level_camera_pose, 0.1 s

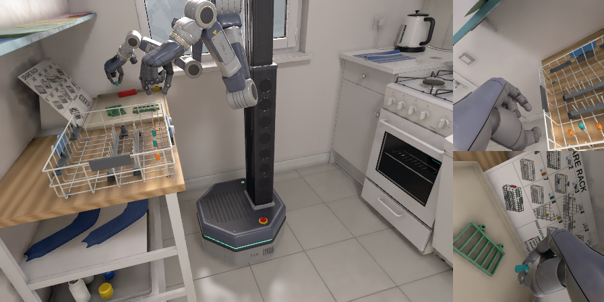R -573 362 1377, -19 90 38, -90 0 -44, 1, tips 16 35 124, 16 58 126, 7 44 68, -10 41 60, -21 40 55. L -211 231 766, -17 98 -4, 86 17 49, 17, tips 15 -24 124, 15 -69 125, 6 -43 75, -10 -41 66, -21 -40 59. Base. Camera 1328, -3 50 87, 100 6 0
R357590594481590538410500456001t500500500i500500500m500500500r500500500l500500500 L447558441483598496586517549017t500500500i500500500m500500500r500500500l500500500 B500500500

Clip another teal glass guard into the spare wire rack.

R363588584480590537413501451000t501505499i501494498 Lm500499501
